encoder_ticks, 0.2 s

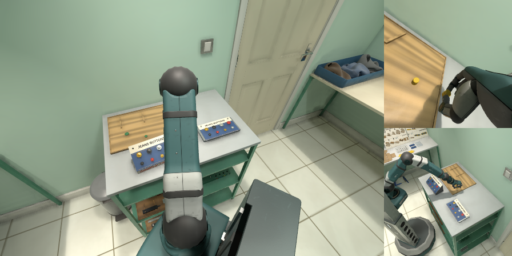R joints 57 40 99 3 0, 416 -511 60, 1 0 -100, 55 -84 1, 4, tips 18 33 106, 18 59 108, 7 44 64. Torso joints 655. Base. Head -60 46. Camera -20 103 748, 35 -60 -72, -87 -50 0
2691,2508,3175,2083,2051,4,18,33,106,18,59,108,7,44,64,655,0,0,2048,1364,2570

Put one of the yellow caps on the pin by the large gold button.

2747,2488,3211,2073,2045,0,19,36,105,19,55,106,7,44,64,655,0,0,2048,1365,2570
